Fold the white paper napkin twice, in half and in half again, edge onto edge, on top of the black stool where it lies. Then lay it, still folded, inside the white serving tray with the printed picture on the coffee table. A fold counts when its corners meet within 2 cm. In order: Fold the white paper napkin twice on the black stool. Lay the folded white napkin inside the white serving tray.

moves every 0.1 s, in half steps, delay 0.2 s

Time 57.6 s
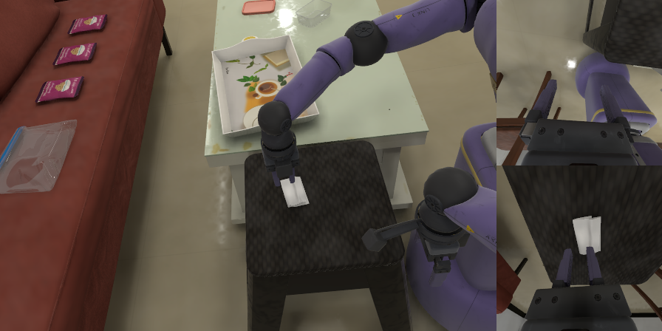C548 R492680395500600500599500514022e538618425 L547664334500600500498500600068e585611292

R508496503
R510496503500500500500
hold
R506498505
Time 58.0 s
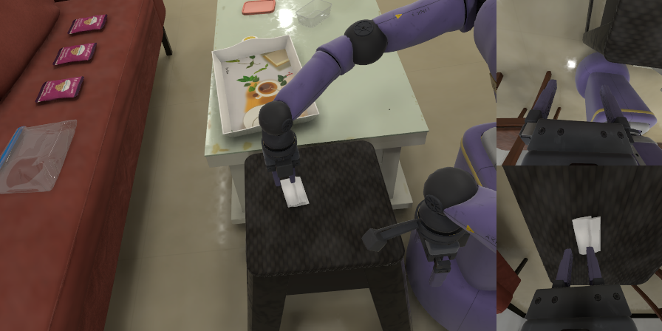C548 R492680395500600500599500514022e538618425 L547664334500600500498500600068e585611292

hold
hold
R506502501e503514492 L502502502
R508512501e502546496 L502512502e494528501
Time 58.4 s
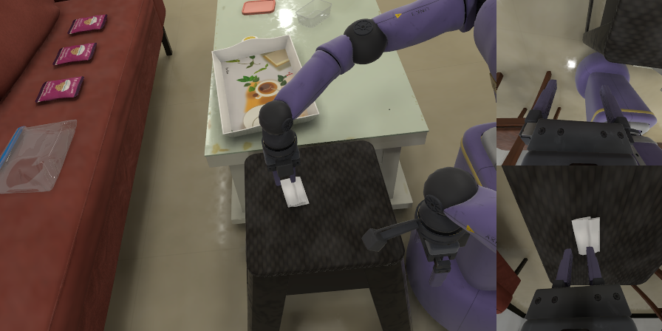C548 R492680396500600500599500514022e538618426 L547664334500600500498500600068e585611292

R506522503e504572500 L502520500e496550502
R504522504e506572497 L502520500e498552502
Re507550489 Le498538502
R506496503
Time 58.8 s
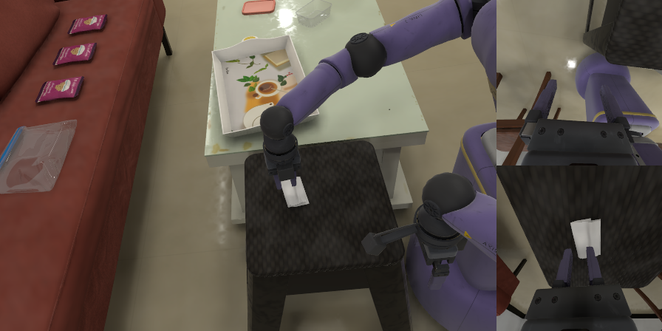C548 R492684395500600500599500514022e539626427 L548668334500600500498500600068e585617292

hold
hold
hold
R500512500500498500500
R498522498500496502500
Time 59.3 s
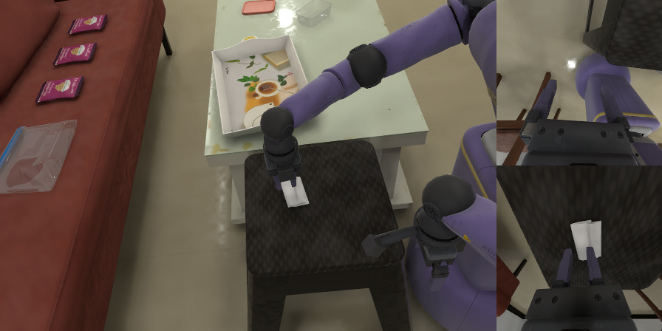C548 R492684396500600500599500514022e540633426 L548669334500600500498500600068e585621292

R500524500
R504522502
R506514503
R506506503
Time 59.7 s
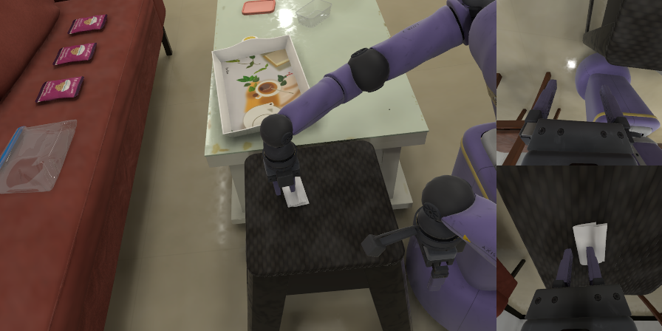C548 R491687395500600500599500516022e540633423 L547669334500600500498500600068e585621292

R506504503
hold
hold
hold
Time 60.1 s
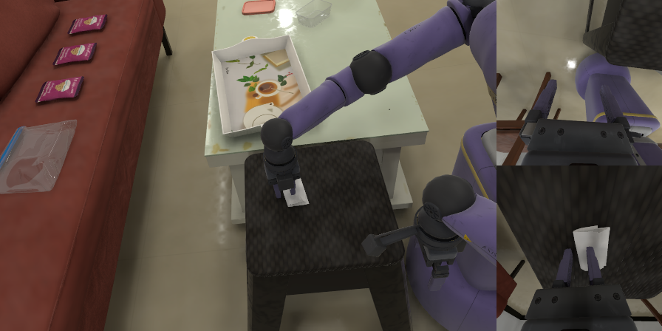C548 R491690395500600500599500516022e540633421 L548668334500600500498500600068e585621292

hold
R506504503500500500496
hold
R506502503500500502478
hold
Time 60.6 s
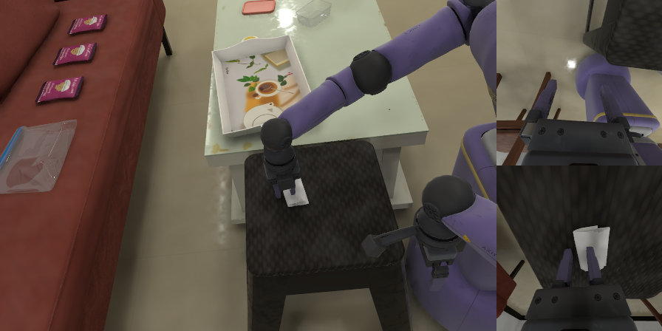C548 R491690395500600500599500516022e540633421 L548669334500600500498500600068e585621292

hold
hold
R506500503
R506490503
R506476503
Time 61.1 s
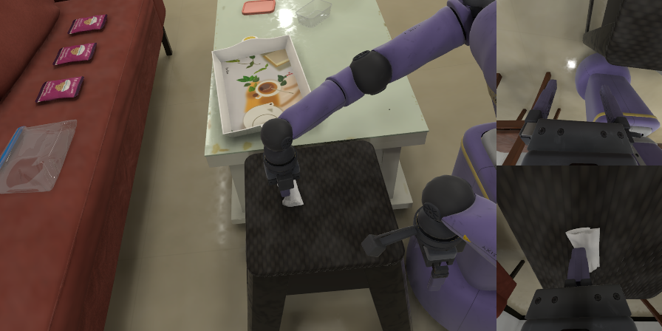C548 R491690395500600500599500516000e540633421 L548669334500600500498500600068e585621292

R506452503
R506442503
R506462503
hold
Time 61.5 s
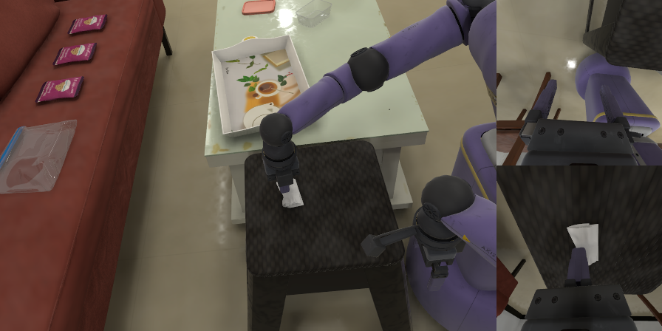C548 R491685395499600500599501516000e540632424 L547669334500600500498500600068e585621292

hold
hold
R505506511500498498518
R504516521500496496500
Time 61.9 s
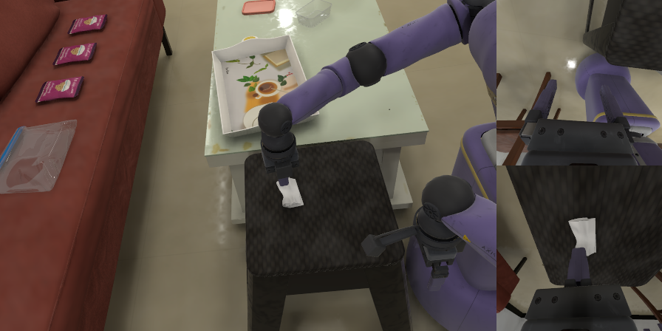C548 R491680395499600500599501516000e539631426 L547669334500600500498500600068e585621292

R502524522
R502530522
R505530515
R505524507
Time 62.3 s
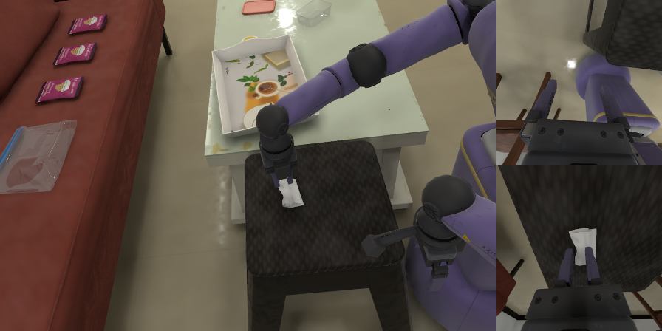C548 R491685399501600500598499518018e539632426 L547669334500600500498500600068e585621292

R506516503
R506510501
hold
hold
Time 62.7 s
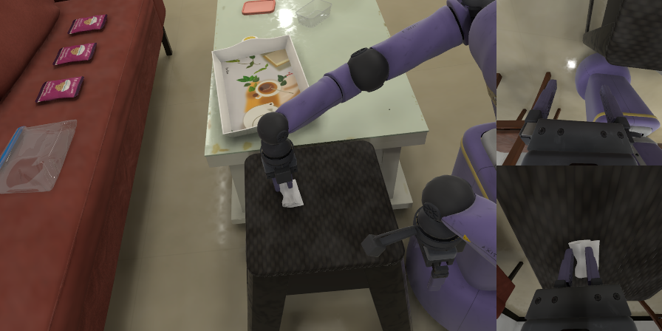C548 R490690400501600500598499518018e540633424 L548668334500600500498500600068e585621292

hold
R506504503500500500494
hold
hold
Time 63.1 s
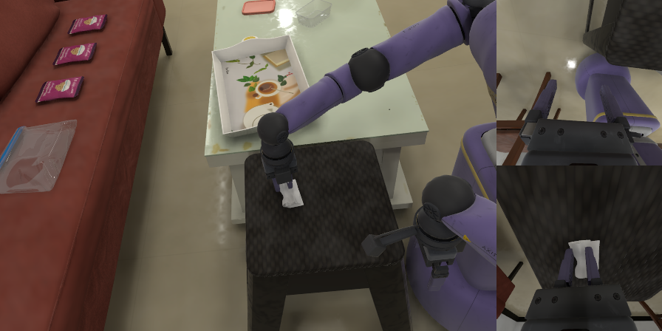C548 R490690400501600501598499518018e540633424 L548669334500600500498500600068e585621292

hold
R506504501498500502503
hold
R508504503500500500494
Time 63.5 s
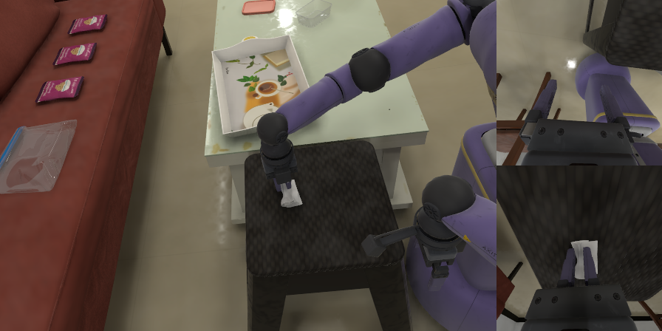C548 R490690400501600501598498518012e540633423 L548669334500600500498500600068e585621292

R508504503500500500495
hold
R506504503500500502508
hold
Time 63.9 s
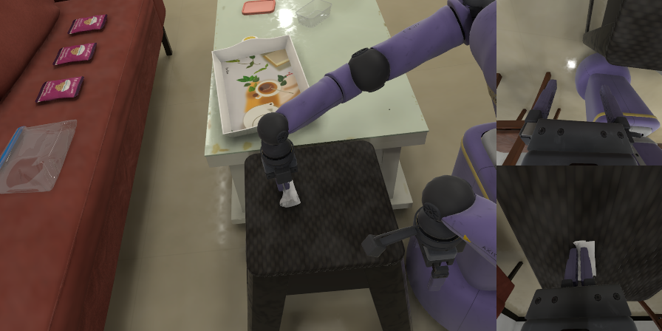C548 R490690400501600500598499518007e540633424 L548669334500600500498500600068e585621292

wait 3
R508504503500500500488
hold
hold
R506504503
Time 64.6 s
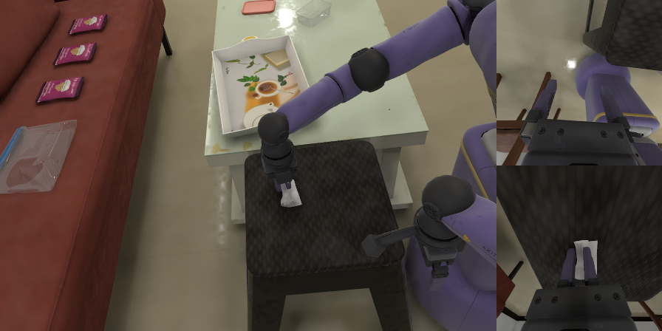C548 R490690399501600500598499518012e540633424 L548669334500600500498500600068e585621292

hold
hold
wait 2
R506494503
R506480503
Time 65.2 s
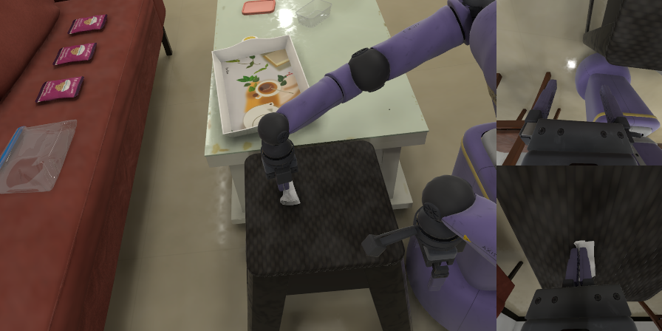C548 R490690399501600500598499518002e540633424 L548669334500600500498500600068e585621292

R506454503
R506438503
R506458503
hold
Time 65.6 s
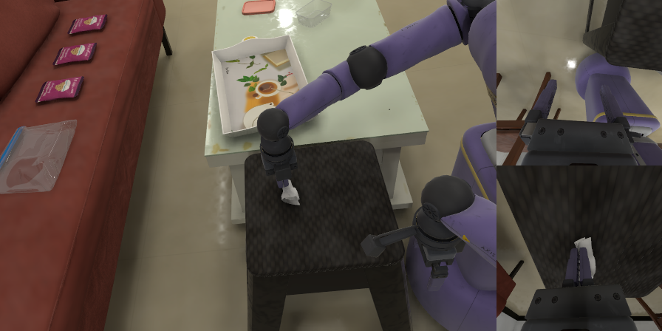C548 R490685400500600501598500518002e540633427 L547669334500600500498500600068e585621292

hold
R506498503
hold
hold
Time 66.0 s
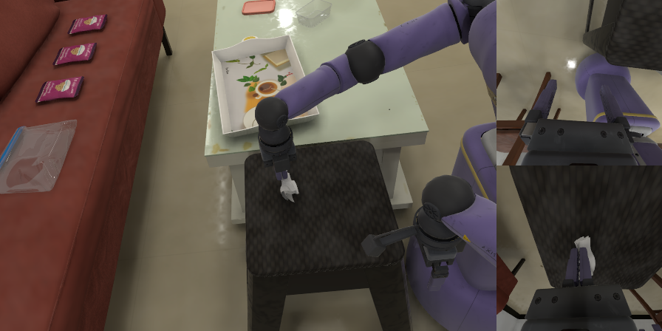C548 R490680400501600500598499518002e539631428 L547669334500600500498500600068e585621292

hold
hold
hold
hold
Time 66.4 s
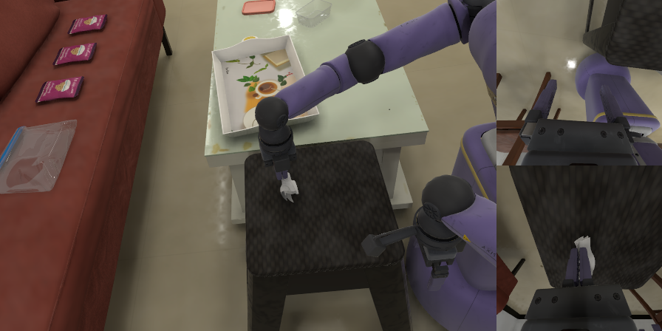C548 R490680400501600500598499518002e539631428 L547669334500600500498500600068e585621292

hold
hold
hold
hold
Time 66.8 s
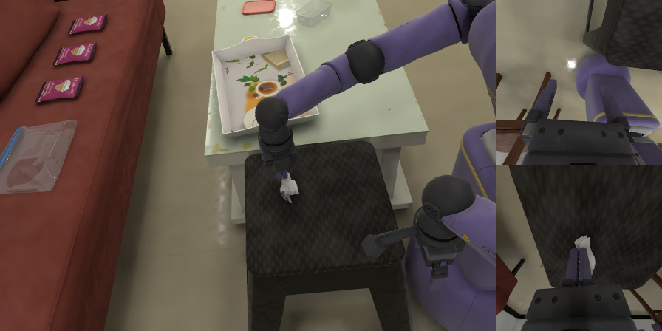C548 R490680400501600500598499518002e539631428 L547669334500600500498500600068e585621292

hold
hold
hold
hold
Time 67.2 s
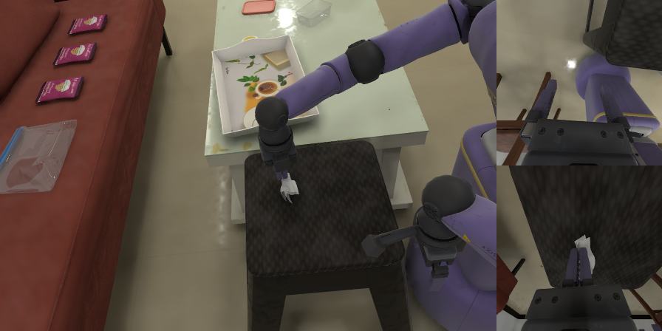C548 R490680400501600500598499518002e539631428 L547669334500600500498500600068e585621292

hold
hold
hold
hold
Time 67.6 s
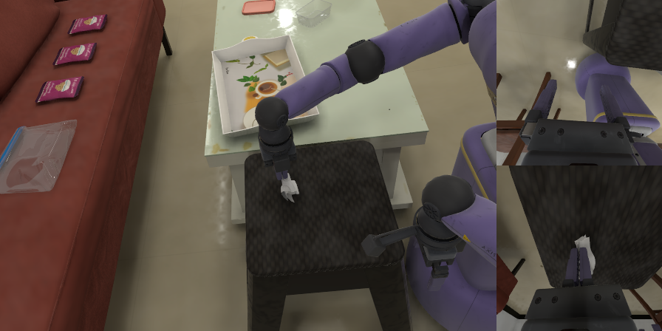C548 R490680400501600500598499518002e539631428 L547669334500600500498500600068e585621292

hold
hold
hold
hold
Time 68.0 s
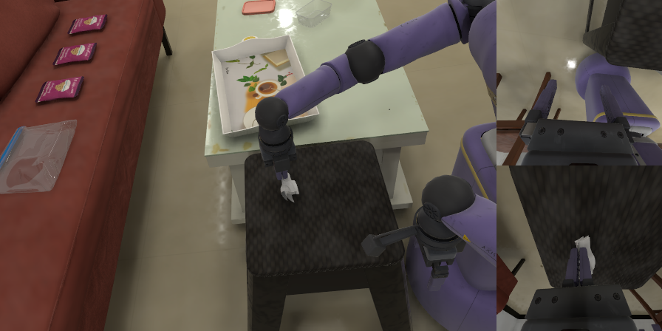C548 R490680400501600500598499518002e539631428 L547669334500600500498500600068e585621292

hold
hold
hold
hold
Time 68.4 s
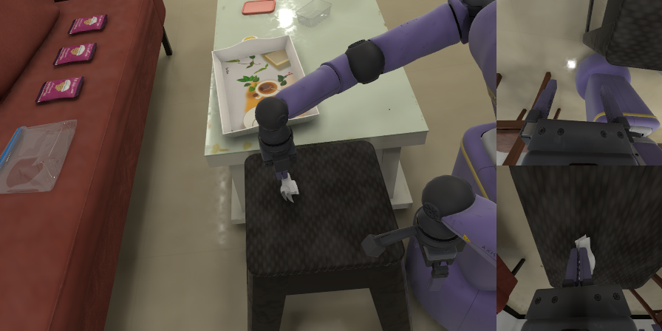C548 R490680400501600500598499518002e539631428 L547669334500600500498500600068e585621292

hold
hold
hold
hold
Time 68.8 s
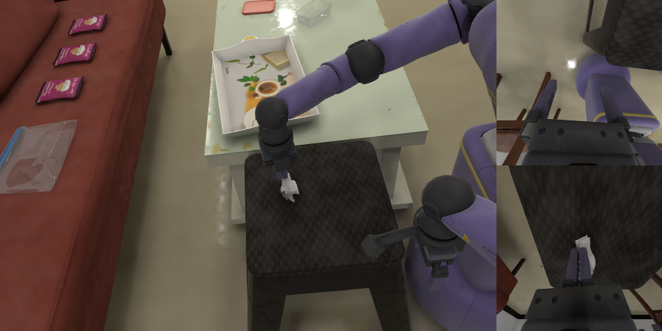C548 R490680400501600500598499518002e539631428 L547669334500600500498500600068e585621292

hold
hold
hold
hold
hold
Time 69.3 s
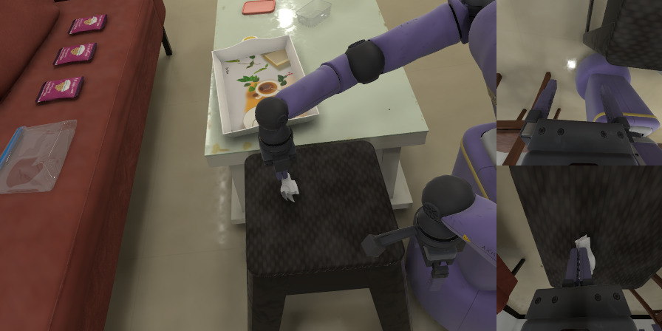C548 R490680400501600500598499518002e539631428 L547669334500600500498500600068e585621292

hold
hold
hold
hold
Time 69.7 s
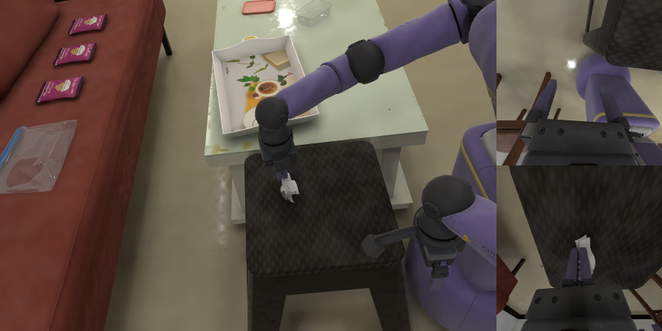C548 R490680400501600500598499518002e539631428 L547669334500600500498500600068e585621292

hold
hold
hold
hold
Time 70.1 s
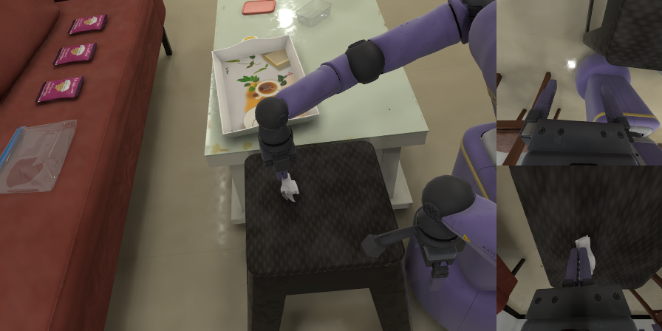C548 R490680400501600500598499518002e539631428 L547669334500600500498500600068e585621292

hold
hold
hold
hold
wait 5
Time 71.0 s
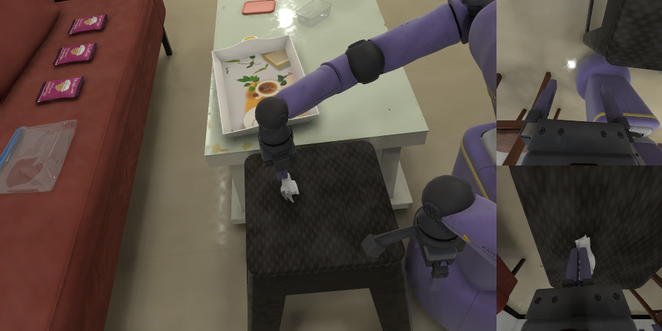C548 R490680400501600500598499518002e539631428 L547669334500600500498500600068e585621292

hold
hold
hold
hold
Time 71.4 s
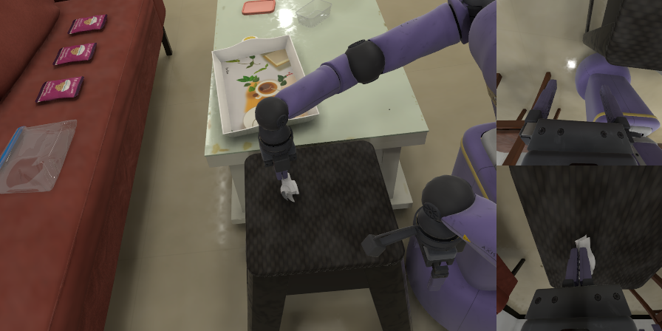C548 R490680400501600500598499518002e539631428 L547669334500600500498500600068e585621292

hold
hold
hold
hold
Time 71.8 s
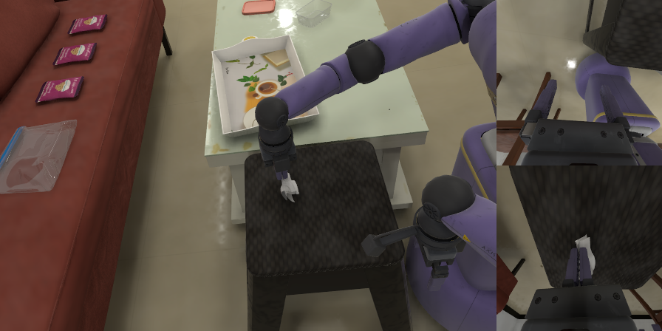C548 R490680400501600500598499518002e539631428 L547669334500600500498500600068e585621292

hold
hold
hold
hold
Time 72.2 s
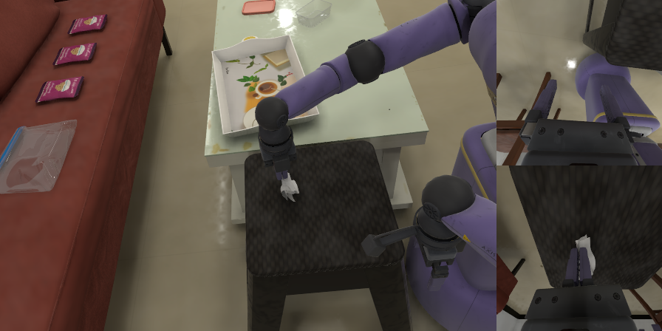C548 R490680400501600500598499518002e539631428 L547669334500600500498500600068e585621292

hold
hold
hold
hold
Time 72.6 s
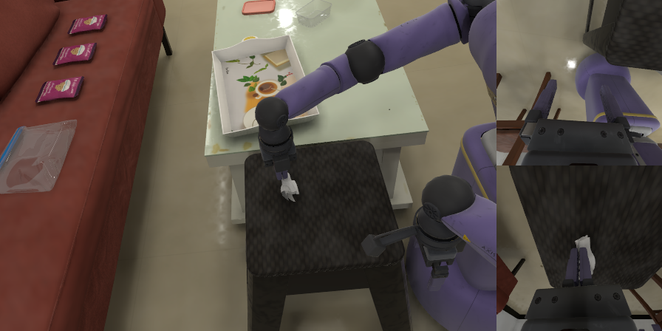C548 R490680400501600500598499518002e539631428 L547669334500600500498500600068e585621292

hold
hold
hold
hold
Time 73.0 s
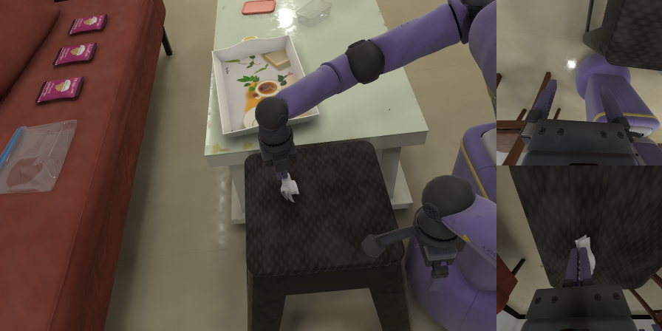C548 R490680400501600500598499518002e539631428 L547669334500600500498500600068e585621292

hold
hold
hold
hold
hold
